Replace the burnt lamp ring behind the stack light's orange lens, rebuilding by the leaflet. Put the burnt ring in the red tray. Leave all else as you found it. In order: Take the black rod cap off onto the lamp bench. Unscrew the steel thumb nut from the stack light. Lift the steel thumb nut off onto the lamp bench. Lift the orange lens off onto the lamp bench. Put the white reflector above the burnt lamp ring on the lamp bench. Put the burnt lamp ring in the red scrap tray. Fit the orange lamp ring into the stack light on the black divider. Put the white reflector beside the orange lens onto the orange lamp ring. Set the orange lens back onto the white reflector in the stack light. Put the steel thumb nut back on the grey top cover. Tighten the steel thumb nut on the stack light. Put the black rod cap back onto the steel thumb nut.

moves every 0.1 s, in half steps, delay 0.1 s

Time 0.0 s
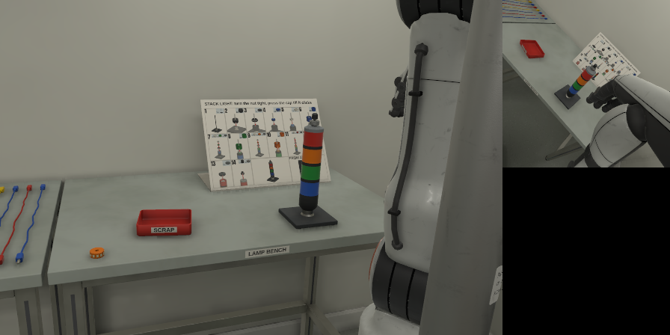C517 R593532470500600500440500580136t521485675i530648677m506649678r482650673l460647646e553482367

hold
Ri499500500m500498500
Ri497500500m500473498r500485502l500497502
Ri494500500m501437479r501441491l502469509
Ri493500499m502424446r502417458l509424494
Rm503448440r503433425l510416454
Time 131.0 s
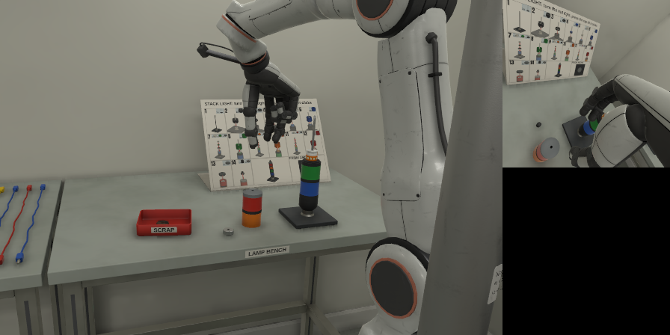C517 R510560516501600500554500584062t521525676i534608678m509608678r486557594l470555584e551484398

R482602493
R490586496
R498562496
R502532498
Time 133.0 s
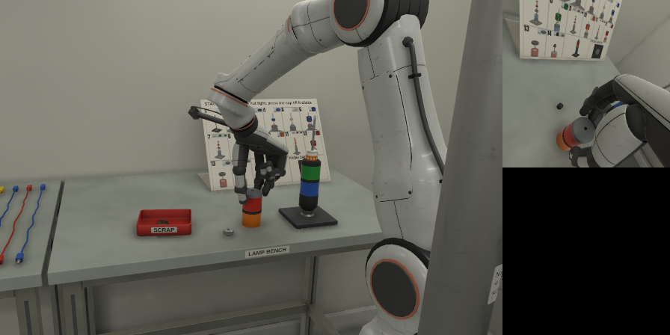C517 R506594515500600499554501584062t521525676i534608678m509608678r486557594l470555584e544487406

R502544498
R500528498
R500512498
hold
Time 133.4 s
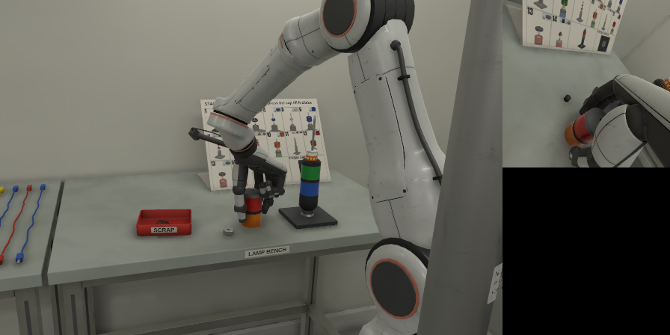C517 R506605515500600499554500584062t521525676i534608678m509608678r486557594l470555584e542489409

R502498498
Rt500503500i500498500m500498500
Rt500509500i500492500m500492500
Rt500512500i500488500m500488500
Rt500510500i500490500m500489500
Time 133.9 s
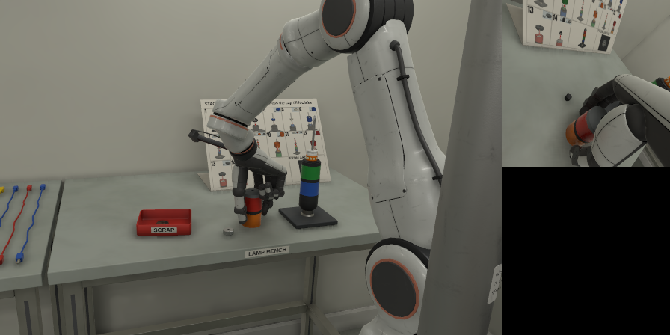C517 R506605515500600500554500584055t521528676i534605678m509605678r486557594l470555584e542489409

Rt500501500i499500500m500500499l500501500
Rt501506499i499499499m500501499r500501497l500501497
Rt502512497i499496498m500498498r500500496l501500496
Ri499494499m500496499r500500496l501501496
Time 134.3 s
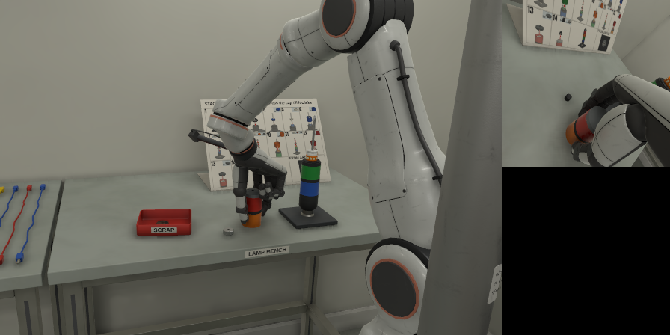C517 R506605515500600500554500584044t521534676i534600678m509599677r486557593l470556583e542489409

Rt501512498i499491499m499493499r500500496l501501496
Rr500500496l501501496
Ri499490498r500501496
Rt501513497i499492498r500501496l500501497
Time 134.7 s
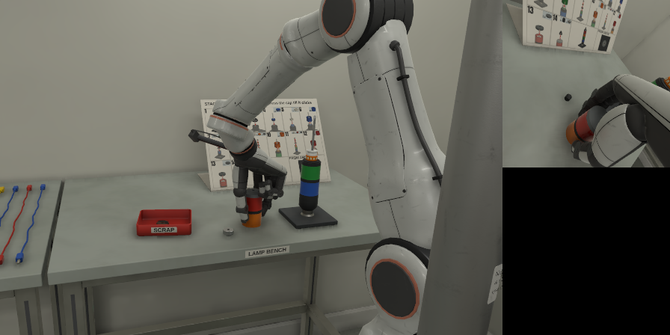C517 R506605515500600500554500584042t521535676i533599678m508598677r486557587l470557578e542489409

Rr500501496l500501497
hold
Rt500514497r499501497l500501498
hold
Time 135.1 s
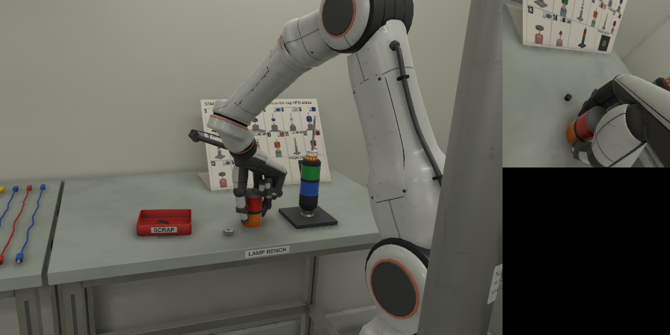C517 R506605515500600500554500584042t521535676i533598678m508597677r486558582l470558574e542489409

hold
R502486498r500502499l500501499
R502470498
R502446500
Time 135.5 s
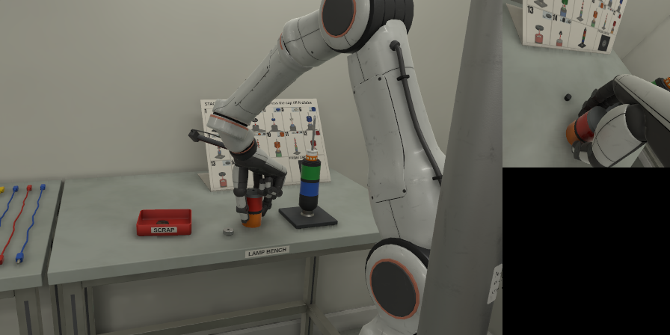C517 R506605515500600499554500584042t521535676i533598678m508597678r486559580l469559573e542489409

R502428500
R504410500
R508400500
R512394501
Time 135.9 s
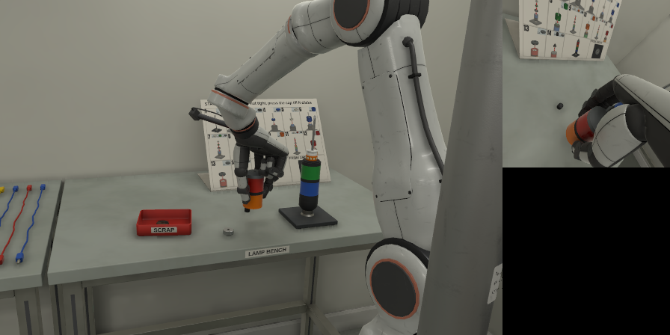C517 R507590515500600500554500584042t520535676i533598678m508597678r486560580l469560572e546486404

R516396503
R520396505
R526398505
R534400510
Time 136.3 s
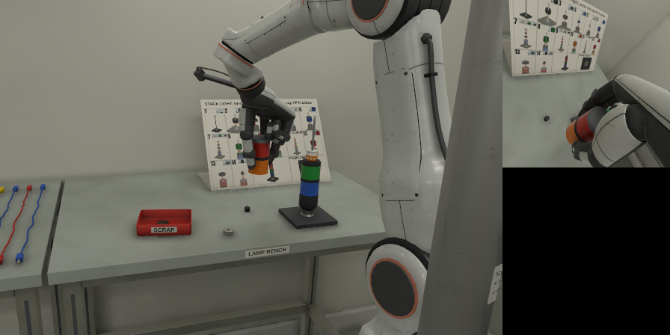C517 R510568516500600500554500584042t520535676i533598678m508597678r486560580l469560572e550484399

R541402512
R551412514
R563420517
R575430521
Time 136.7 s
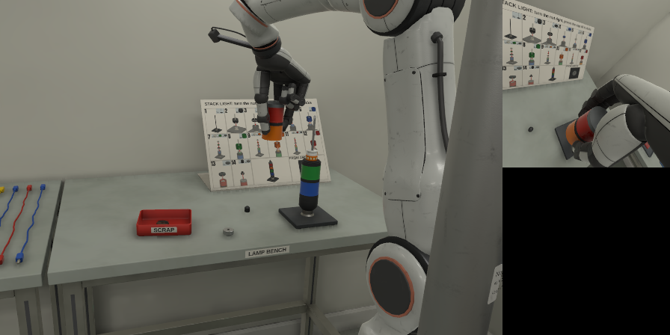C517 R518547519500600500554500584042t520535676i533598678m508597678r486560580l469560572e553483396

R583438526
R583450526
R577462524
R555484515
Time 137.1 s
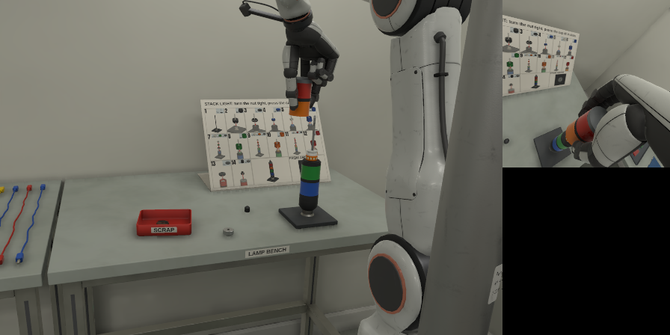C517 R535534524500600499554501584042t520535676i533598678m508597678r486560580l469560572e556483397

R534502508
R514504503
hold
hold
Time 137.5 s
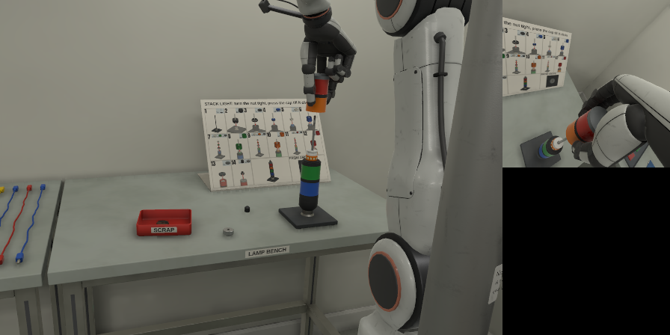C517 R544532527499600499554501584042t520535676i533598678m508597678r486560580l469560572e557483398

hold
R500500498
R500502498
R500512498502500498500
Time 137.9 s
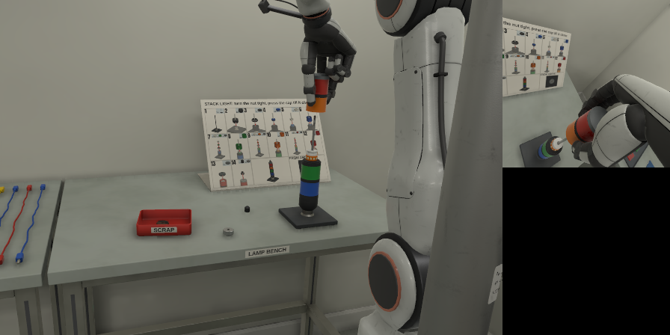C517 R544532527500600500554500584042t520535676i533598678m508597678r486560580l469560572e557483398

R498526500
R498538500
R498544500500500498500
R500538498
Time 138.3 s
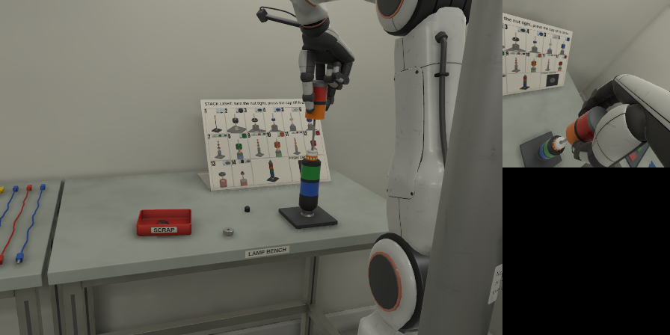C517 R543537527501600500554499584042t520535676i533598678m508597678r486560580l469560572e557483397

R500530496
R502524498
R500524498
R500524498
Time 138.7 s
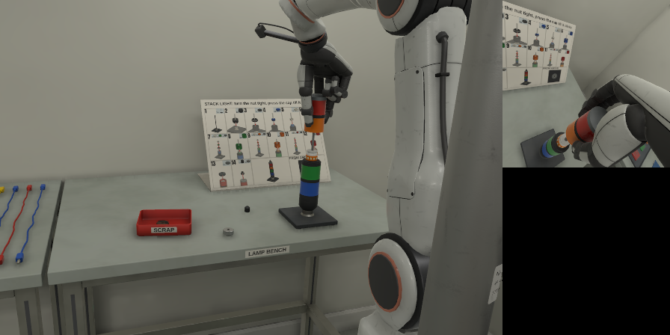C517 R543546527502600500554499584042t520535676i533598678m508597678r486560580l469560572e557483397

R500524498
R500522498
R502520498
R502510500
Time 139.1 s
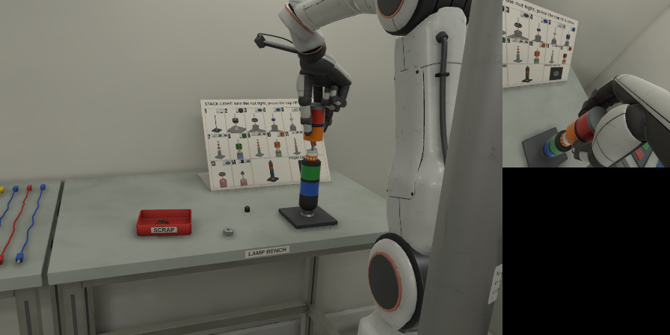C517 R543551527502600500554499584042t520535676i533598678m508597678r486560580l469560572e557483397

hold
R500498498
Rm501494498r500501499
hold
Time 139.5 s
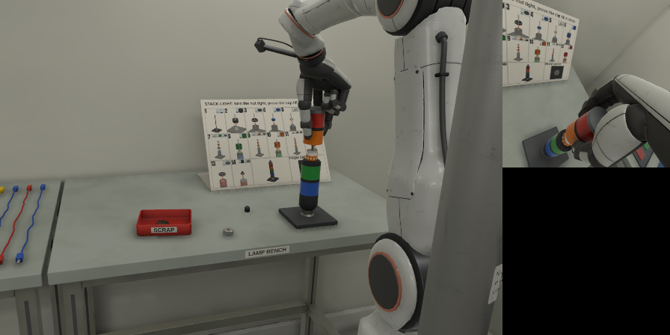C517 R543553527502600500554499584042t520535676i533598678m508597678r486560580l469560572e557483397

hold
R502508498
R502520498
R500530500
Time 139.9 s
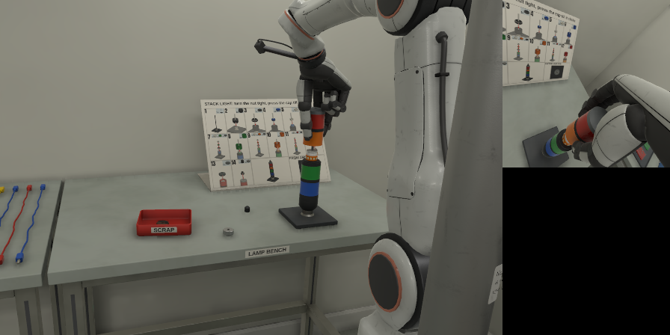C517 R543554527502600500554499584042t520535676i533598678m509597677r486561579l469560572e557483397

R500532500
R500534498
R502532498
R502524498500500500500
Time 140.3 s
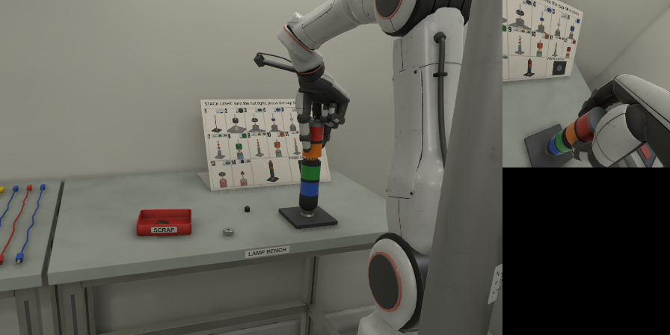C517 R543562527502600500554499584042t520535676i533598678m509597677r486561579l469560572e557483398

R500514498
R500506498
hold
hold
hold
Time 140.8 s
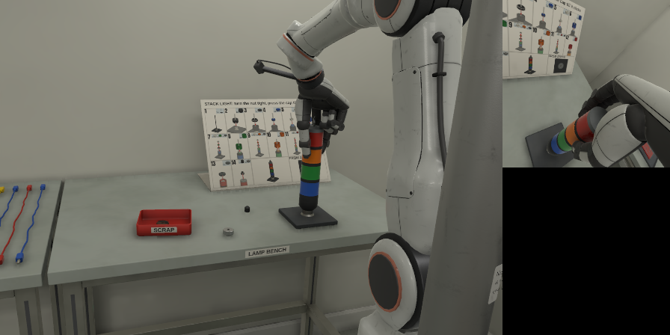C517 R543565527502600500554499584043t520534676i534599678m509598678r486561579l469560572e557483398

Rt501507499i500496499m500497499
Rt499500500i500499500m500499500
Rt500499500i500501500m500501500
Rt500499500i500502500m500502500
Rt500498500i500503500m500503500
Rt500497500i500503500m500503500
Rt501494500i500505500m500506500r500498505l501498504
Rl500498504
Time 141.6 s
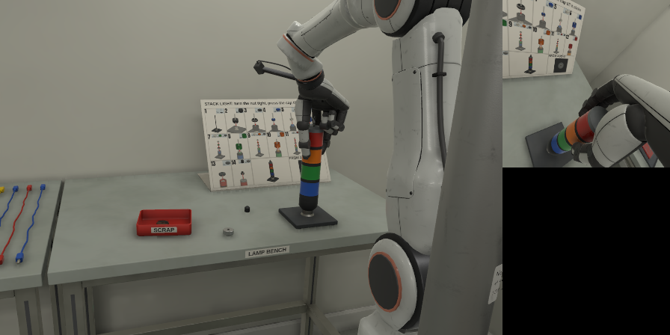C517 R543565527502600500554499584049t520532676i534602678m509601678r486561579l469560572e557483398

Rr500498509l501497508
Rr500498507l500499505
R500490498r499500505l500500504
R500474498r500500503l501500502
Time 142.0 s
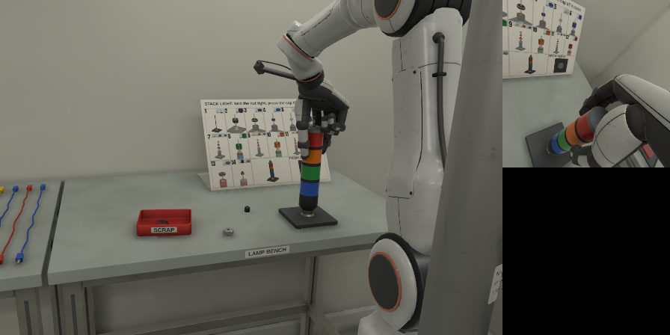C517 R543565527502600500554499584057t521527676i534606678m509606678r486558589l469556580e557483398

R500448498r500500503l501500502
R502420498l501500502
R502402498t500505500i500494500m500495500r500499502l501499503
R500396498t500511500i500489500m500489500
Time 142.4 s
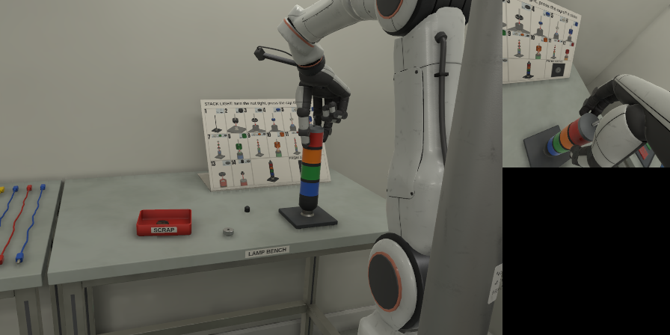C517 R543558527502600500554499584058t521527676i534606678m509606678r486558592l470556582e557483397

R490402492t500511500i500489500m500488500
R471416481t500501500i500499500m499499500
R447442468t501505499i499497499m499498499r500501497l500500498
R424478454498500500500t500502500i500498500m500498500r499500500l500500499
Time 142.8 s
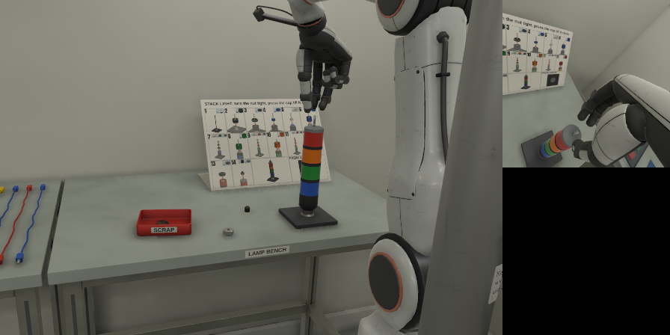C517 R541534525502600501554499584037t521537676i534595678m509595678r486557594l470555585e557483396

R412508448498500502500i500497500r500500501l500500501
R410526446i500500501m500500501r500500501l500500501
R412536448t500506499i500497499m500497499r500501498l500501498
R416546450t500500501i500499500m500499500r499500500l501500500
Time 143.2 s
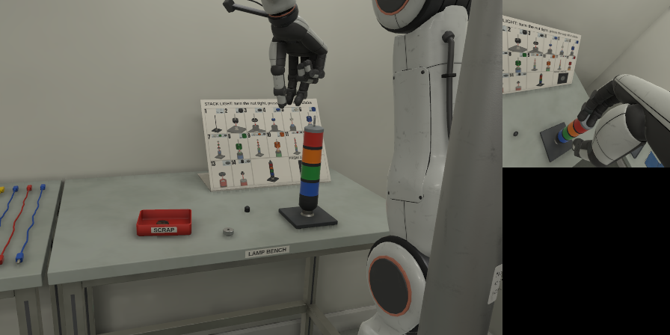C517 R523533515501600501554499584034t521539676i534594678m509594678r486557594l470555585e555482392

R422556454t500504499i500497499m500497499r500500499l501500499
R430568457t500498501i500501501m500501501r500500501l500500501
R440578463i500501500l500500501
R449588468498500504500r500500501
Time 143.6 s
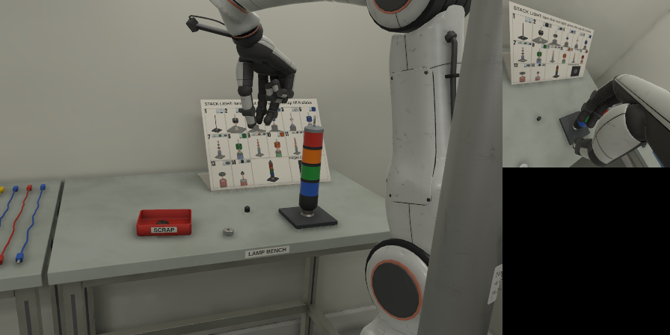C517 R506545505502600500554499584028t522542676i534591678m509592677r486557593l470556584e553482391

R459594474
R467598480
R475600485
R483602487
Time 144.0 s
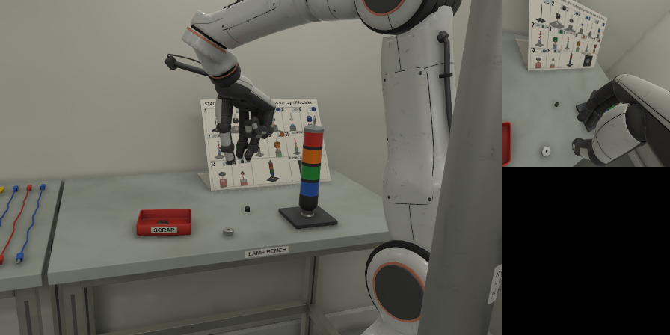C517 R497563499501600500554500584032t521540677i534593678m509593678r486557594l470556585e549483393

R488602491
R494598496
R498582496500498502500
R500556498
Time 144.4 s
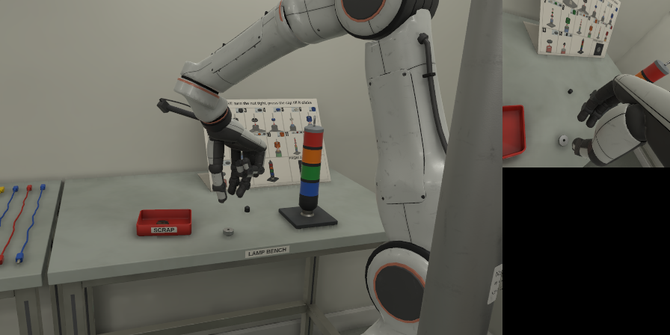C517 R493589497501600499554500584032t521540677i534593678m509593678r486557594l470556585e544485397

R502530498500500502500
R502512498
hold
hold
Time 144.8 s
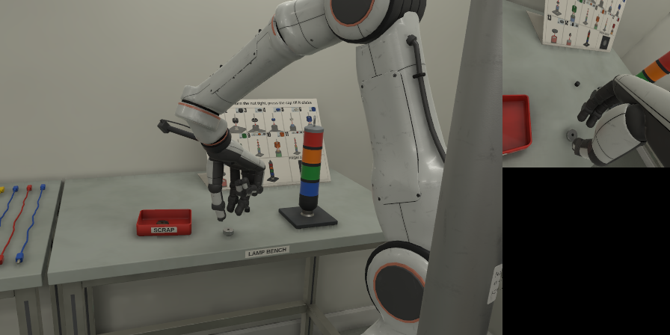C517 R492597497500600499554501584032t521540677i534593678m509593678r486557594l470556585e542486399

R502516500
R502536500
R502546500
R502544500
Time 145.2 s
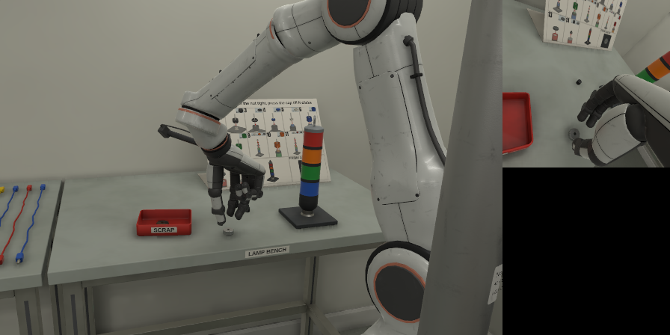C517 R492601497500600499554501584032t521540677i534593678m509593678r486557594l470556585e541486401

R504536498
R502522498
hold
R502504498
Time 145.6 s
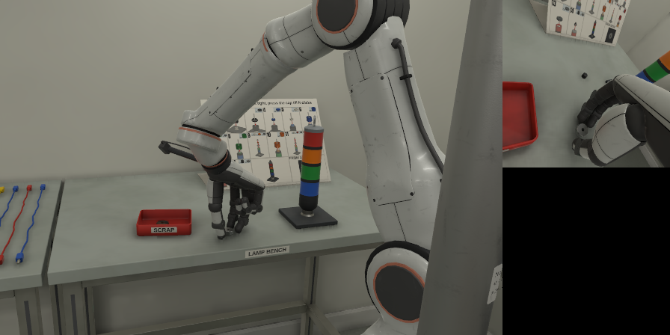C517 R493609497500600499554501584032t521540677i534593678m509593678r486557594l470556585e539488404

Rt501504500i500498501m500497500
Rt501507500i500493501m500495500
Ri500495500m500495500
R502504498t500506500i500492500m500494500
Rt500501499i500496499m500499499
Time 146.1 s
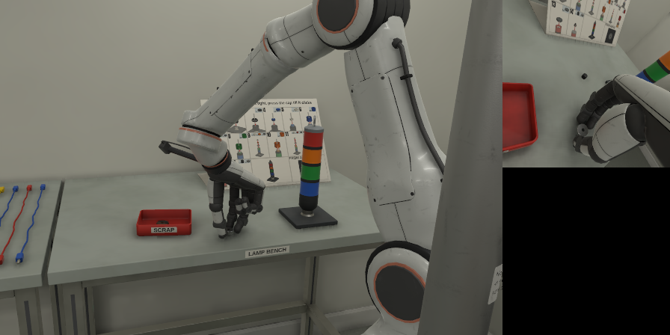C517 R493609497500600499554501584022t522546677i534589679m509588678r486557594l470556585e539488403

Rt500507497i499495498m500497498r500500498l501500498
Rt501514495i499493497m500495497r500500496l501500496
Rt502518495i498491497m500493497r500500496
Rr500500496l501501496
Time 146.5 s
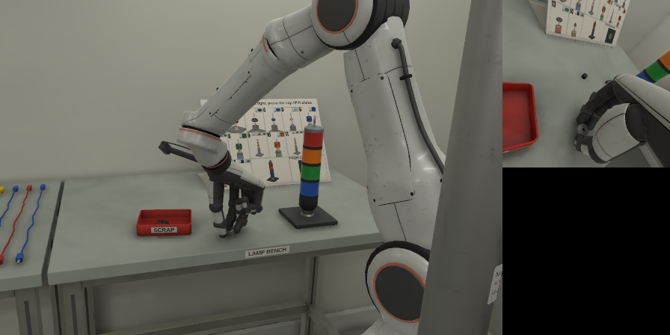C517 R493609497500600499554501584017t521548676i534586678m509587677r486557592l470556583e539488404

Rt502515496r500500496l501501496
Rr500501496
Rr500501496l500501497
Rr500501496l500501497
